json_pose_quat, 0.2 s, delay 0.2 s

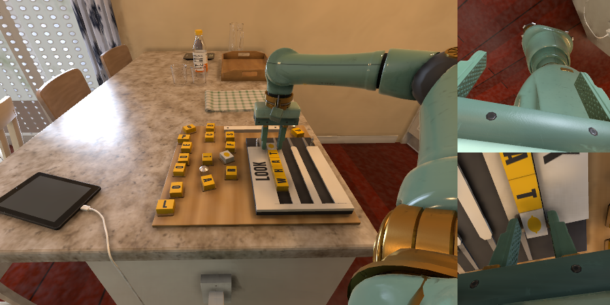R 442 -522 49, 0 1 -100, 70 71 1, 34. L 320 189 315, 0 0 -100, 0 -100 0, 110. Base. Head -45 36. Camera 155 -62 405, 57 -57 -59, -71 -71 0
{"right": {"position": [0.442, -0.522, 0.049], "rotation": [0.003, -0.378, -0.926, -0.006], "gripper": 0.034}, "left": {"position": [0.320, 0.189, 0.315], "rotation": [0.001, -1.000, 0.000, 0.001], "gripper": 0.110}, "base": [0.000, 0.000, 0.000], "head": [-0.785, 0.628]}

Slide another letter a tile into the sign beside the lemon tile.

{"right": {"position": [0.446, -0.490, 0.076], "rotation": [0.000, -0.354, -0.935, -0.005]}}
